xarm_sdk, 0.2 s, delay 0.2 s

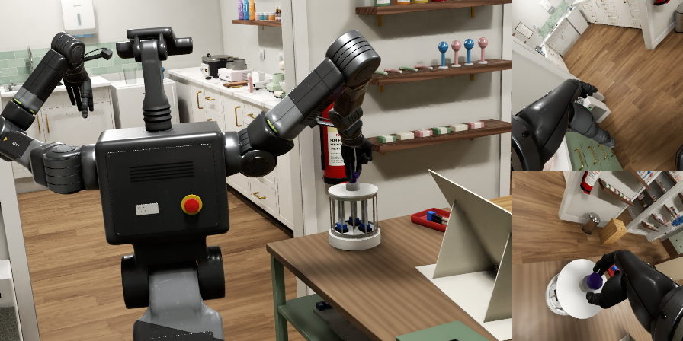R 257 -525 1096, 0 0 -100, 87 -49 0, 44, tips 15 17 125, 24 76 125, 7 77 125, -10 41 65, -21 39 59. L 467 218 1311, 0 0 -100, -100 0 0, 96, tips 15 12 123, 21 -106 124, 4 -106 125, -13 -107 122, -28 -104 102. Base. Camera -1632 -53 1625, 96 -10 -25, -12 -99 -7
right.set_servo_cartesian([256.6, -525.1, 1096.0, 179.9, -0.1, 60.6])
right.set_gripper_position(391)
right.move_thumb(15.3, 17.2, 124.6)
right.move_index(23.9, 76.0, 125.3)
right.move_middle(6.7, 76.7, 125.2)
right.move_ring(-9.9, 41.2, 64.8)
right.move_little(-21.3, 39.1, 59.2)
left.set_servo_cartesian([466.7, 217.7, 1310.6, -179.8, 0.0, -90.0])
left.set_gripper_position(850)
left.move_thumb(15.0, 12.0, 123.1)
left.move_index(21.1, -105.6, 124.2)
left.move_middle(4.0, -106.2, 125.3)
left.move_ring(-12.6, -106.9, 121.5)
left.move_little(-28.2, -104.4, 102.2)
base.move(0.0, 0.0, 0.0)

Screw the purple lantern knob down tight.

right.set_servo_cartesian([256.4, -527.1, 1096.4, 179.5, -0.1, 85.2])
right.set_gripper_position(395)
right.move_thumb(15.3, 17.1, 124.7)
right.move_index(23.8, 75.8, 125.3)
right.move_middle(6.7, 77.3, 125.2)
right.move_ring(-9.9, 40.2, 65.7)
right.move_little(-21.2, 39.1, 58.8)
left.set_servo_cartesian([467.0, 217.8, 1310.6, -179.9, 0.0, -90.0])
